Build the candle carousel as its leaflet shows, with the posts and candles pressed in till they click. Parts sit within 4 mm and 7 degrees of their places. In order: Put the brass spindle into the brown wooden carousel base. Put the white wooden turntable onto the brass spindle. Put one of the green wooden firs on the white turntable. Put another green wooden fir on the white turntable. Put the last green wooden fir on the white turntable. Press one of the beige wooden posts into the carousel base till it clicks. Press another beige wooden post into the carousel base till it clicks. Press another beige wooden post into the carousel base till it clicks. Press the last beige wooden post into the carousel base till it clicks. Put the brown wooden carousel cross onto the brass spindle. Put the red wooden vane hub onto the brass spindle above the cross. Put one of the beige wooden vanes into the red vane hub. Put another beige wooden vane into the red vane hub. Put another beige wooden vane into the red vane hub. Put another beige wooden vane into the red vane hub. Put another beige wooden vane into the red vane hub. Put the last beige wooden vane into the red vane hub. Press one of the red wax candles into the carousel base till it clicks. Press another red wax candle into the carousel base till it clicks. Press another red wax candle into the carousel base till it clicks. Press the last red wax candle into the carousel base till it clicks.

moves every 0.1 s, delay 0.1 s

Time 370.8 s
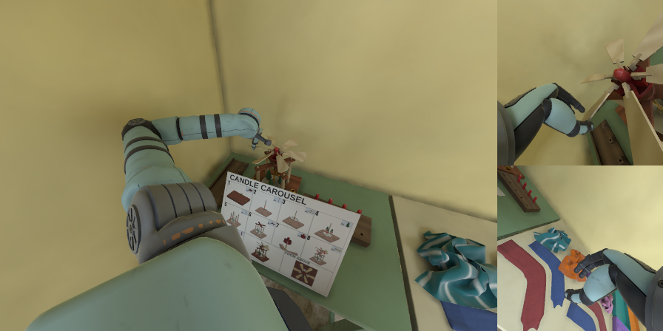C542 R656586192510599502543494590032t513517604i520561605m506562605e590559124 L507604392491598518464514408011t512478605i512444606m505463563e431557341 E561541

L501499502
L500499503
L500499503
L501499502
L500498501
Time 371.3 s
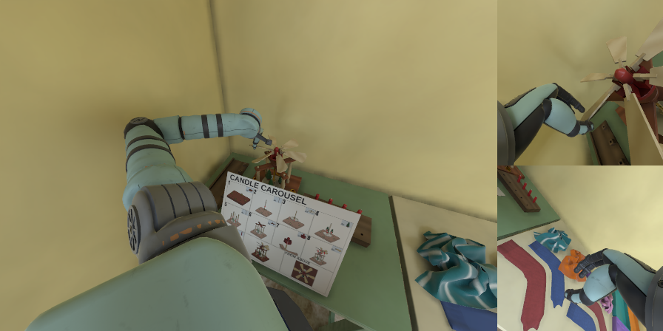C542 R656586192510599502543494590032t513517604i520561605m506562605e590559124 L508604393491598518464514408011t512478605i512444606m505463563e432557342 E561541

L499498500
hold
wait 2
L499498497
L498497496
L497494496
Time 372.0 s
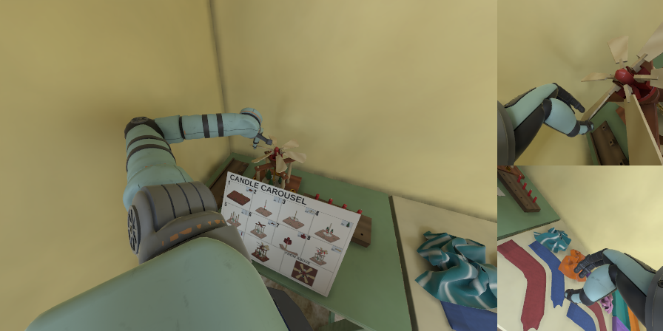C542 R656586192510599502543494590032t513517604i520561605m506562605e590559124 L508604393491598518464514408011t512478605i512444606m505463563e432557342 E561541

L497490497
L498485498
L499481499
L499479499
L499479499
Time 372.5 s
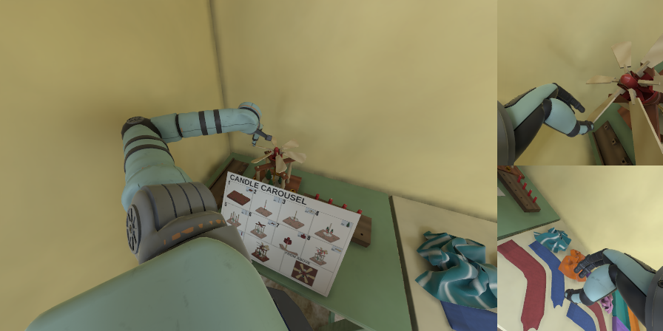C542 R656586192510599502543494590032t513517604i520561605m506562605e590559124 L507599392491598518464514408011t512478605i512444606m505463563e431556341 E561541

L499486499
hold
hold
hold
Lt500501500i500497500
Lt500508501i500489501m500500509
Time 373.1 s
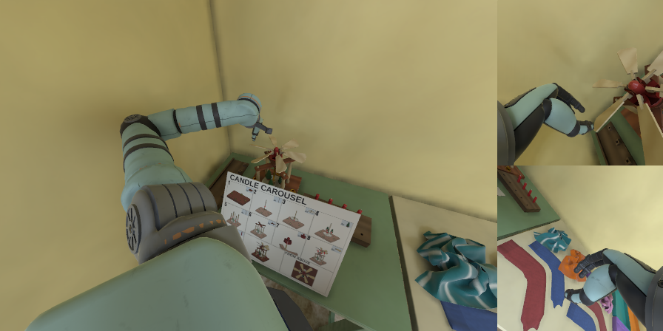C542 R656586192510599502543494590032t513517604i520561605m506562605e590559124 L507593392491598518464514408011t512478605i512444606m505463563e431555341 E561541

Lt500519501i502480501m499491527
Lt500527499i505475499m499467539
Lt501525497i506478497m500450531
Li505486497m501462514
Li503493499m502477502
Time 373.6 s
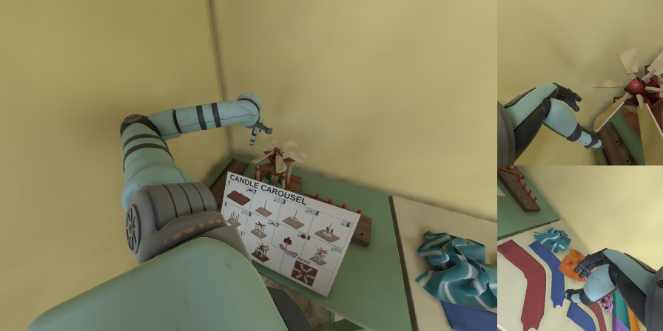C542 R656586192510599502543494590032t513517604i520561605m506562605e590559124 L507593392491598518464514408073t513506604i518415605m504426605e431555341 E561541

Lm501490500
Lt500501500
hold
hold
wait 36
L503491499500500498500t500491501i500508501m500504499
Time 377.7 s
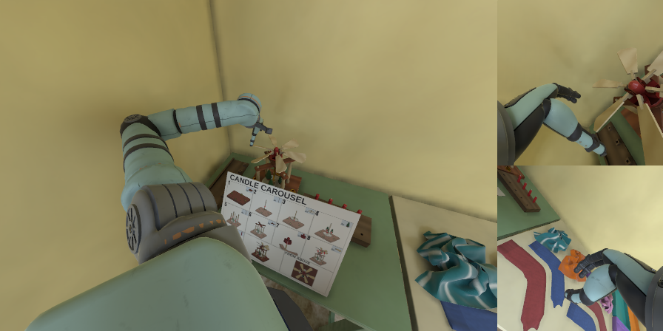C542 R656586192510599502543494590032t513517604i520561605m506562605e590559124 L507593392491598518464514408080t513511603i520411604m505411606e431555341 E561541

L507484498499501496500t500486501i500513501m500510499
L513486497497503494500t500485501i500514501m500511500
L520492495496505491500t499488500i500512500m500513500
L530498493495507488500t499488500i500512500m500513500e507497505
L537503490493508486500t500487500i500511500m500512500
